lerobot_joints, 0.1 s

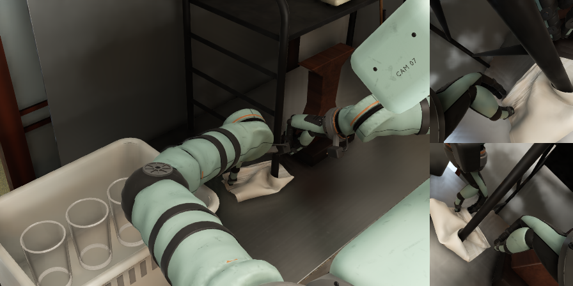R joints 23 72 -30 127 37 -58 80, 496 -270 898, 33 12 -94, 94 8 34, 0, tips 9 35 105, 15 42 105, 5 37 57. L joints 92 8 -86 66 65 -69 91, 556 -150 865, 7 0 -100, -94 34 -6, 28, tips 13 -19 104, 17 -60 105, 3 -60 105. Torso joints 230. Camera -101 474 1604, 60 -54 -59, -67 -74 -1
{"right_j1.pos": 23.5, "right_j2.pos": 71.7, "right_j3.pos": -29.8, "right_j4.pos": 126.6, "right_j5.pos": 37.1, "right_j6.pos": -58.1, "right_j7.pos": 80.4, "right_grip.pos": 0, "right_thumb_x.pos": 9.0, "right_thumb_y.pos": 35.3, "right_thumb_z.pos": 104.7, "right_index_x.pos": 14.5, "right_index_y.pos": 42.3, "right_index_z.pos": 105.3, "right_middle_x.pos": 5.2, "right_middle_y.pos": 36.7, "right_middle_z.pos": 56.6, "left_j1.pos": 91.8, "left_j2.pos": 8.3, "left_j3.pos": -85.7, "left_j4.pos": 66.1, "left_j5.pos": 65.1, "left_j6.pos": -68.8, "left_j7.pos": 91.3, "left_grip.pos": 35, "left_thumb_x.pos": 12.6, "left_thumb_y.pos": -18.8, "left_thumb_z.pos": 104.4, "left_index_x.pos": 17.5, "left_index_y.pos": -59.5, "left_index_z.pos": 105.0, "left_middle_x.pos": 3.2, "left_middle_y.pos": -59.8, "left_middle_z.pos": 105.1, "t1.pos": 230.2}

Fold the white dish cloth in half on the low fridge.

{"right_j1.pos": 21.7, "right_j2.pos": 73.3, "right_j3.pos": -28.0, "right_j4.pos": 128.9, "right_j5.pos": 40.1, "right_j6.pos": -61.3, "right_j7.pos": 84.6, "right_grip.pos": 0, "right_thumb_x.pos": 13.0, "right_thumb_y.pos": 39.3, "right_thumb_z.pos": 103.7, "right_index_x.pos": 14.5, "right_index_y.pos": 40.8, "right_index_z.pos": 105.1, "right_middle_x.pos": 5.2, "right_middle_y.pos": 36.4, "right_middle_z.pos": 60.7, "left_j1.pos": 91.6, "left_j2.pos": 8.2, "left_j3.pos": -85.9, "left_j4.pos": 65.9, "left_j5.pos": 64.7, "left_j6.pos": -68.5, "left_j7.pos": 91.5, "left_grip.pos": 37, "left_thumb_x.pos": 13.5, "left_thumb_y.pos": -17.0, "left_thumb_z.pos": 105.2, "left_index_x.pos": 17.6, "left_index_y.pos": -60.3, "left_index_z.pos": 104.8, "left_middle_x.pos": 3.1, "left_middle_y.pos": -60.1, "left_middle_z.pos": 104.9, "t1.pos": 230.1}
